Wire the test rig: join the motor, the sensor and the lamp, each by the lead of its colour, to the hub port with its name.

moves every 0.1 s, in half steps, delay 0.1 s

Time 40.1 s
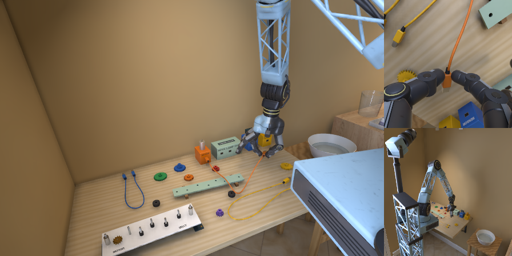C525 R566626447492600503407492536009t500483675i530601673m500515677r470601673e553456392

R418488523499430518500i500495503r500495503e527500524
R412534522497428520500e514534561
R412560522497428520500e503556579
R418572523497434518500e496570584
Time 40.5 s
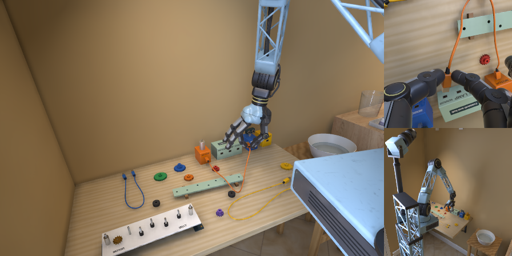C525 R551621451481598496402480490009t500483675i530595676m500515677r470595676e558453394

R427572528498446516500e491572579
R448562535498466512500e489566565
R466552540499484508500
R478544541
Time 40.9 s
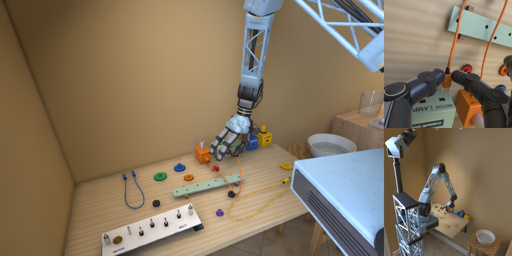C525 R536634456475596486415471456009t500483675i530594677m500515677r470594677e555467408

R485534534
R491520521
hold
hold
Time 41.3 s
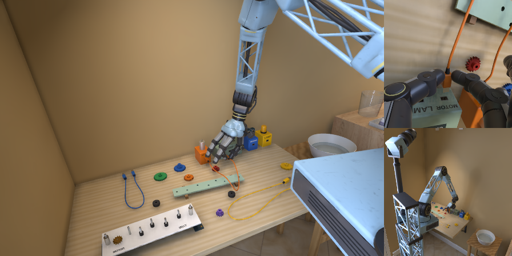C525 R533641462473595485416469454009t500483675i530594677m500515677r470594677e554475415

hold
hold
R497500510502494502500
R493502519501490506500
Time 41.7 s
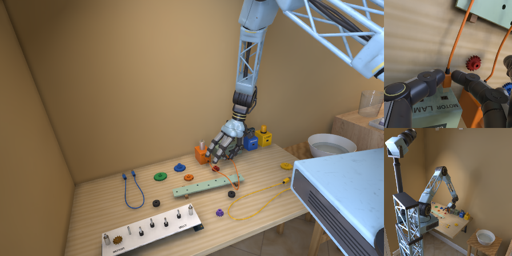C525 R533641463473595485417469454009t500483675i530594677m500515677r470594677e554475415

R493502521501492504500
R494502515
R495500507
R499500506
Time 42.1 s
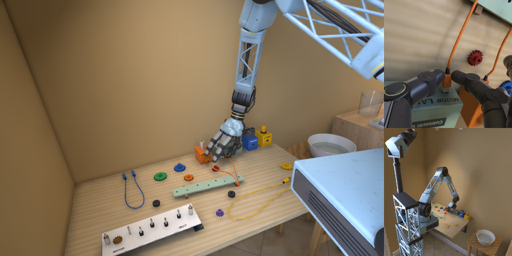C525 R531642466472595485419468450009t500483675i530594677m500515677r470594677e555476417

hold
R503498505
hold
R501500504
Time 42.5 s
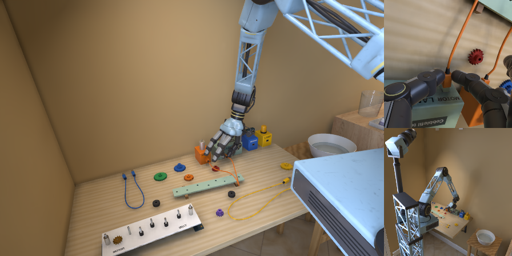C525 R531641467472595485419468450009t500483675i530594677m500515677r470594677e555477417

R499500504
R497500506e492506499
hold
R497500504
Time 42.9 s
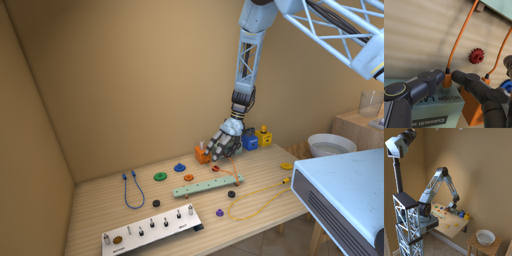C525 R531642467472595484420468450009t500483675i530594677m500515677r470594677e555477417

hold
hold
R492500503504502503500
R487500504507506505500
R487498508507506505500
